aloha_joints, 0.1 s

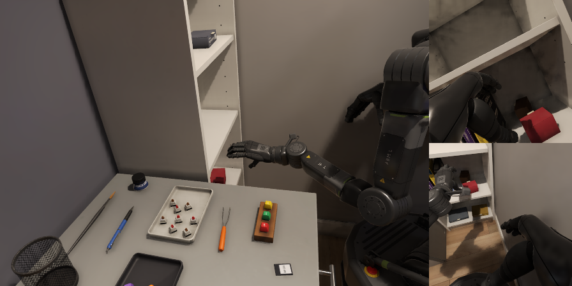R joints 15 -6 -39 144 3 -111 42, 303 43 315, -26 46 -85, 96 17 -21, 96, tips 15 -12 123, 21 106 124, 4 106 125, -13 107 122, -28 104 102. L joints 4 13 3 104 -59 -38 86, 528 413 189, 63 32 -71, -48 -55 -68, 85, tips 15 3 124, 21 -97 125, 4 -97 125, -12 -98 122, -28 -98 106. Torso joints 112. Camera -248 901 808, 77 -38 -51, -49 -87 -10
[0.076, 0.230, 0.059, 1.810, -1.024, -0.665, 1.497, 0.88, 0.015, 0.003, 0.124, 0.021, -0.097, 0.125, 0.004, -0.097, 0.125, -0.012, -0.098, 0.122, -0.028, -0.098, 0.106, 0.255, -0.112, -0.678, 2.511, 0.054, -1.934, 0.732, 1.00, 0.015, -0.012, 0.123, 0.021, 0.106, 0.124, 0.004, 0.106, 0.125, -0.013, 0.107, 0.122, -0.028, 0.104, 0.102, 0.112]

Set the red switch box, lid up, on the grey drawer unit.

[0.179, 0.208, 0.091, 1.630, -1.005, -0.643, 1.624, 0.88, 0.015, 0.003, 0.125, 0.021, -0.097, 0.125, 0.004, -0.096, 0.125, -0.013, -0.097, 0.122, -0.028, -0.098, 0.106, 0.254, -0.111, -0.677, 2.510, 0.056, -1.931, 0.732, 1.00, 0.015, -0.012, 0.123, 0.021, 0.106, 0.124, 0.004, 0.106, 0.125, -0.013, 0.107, 0.122, -0.028, 0.104, 0.102, 0.113]
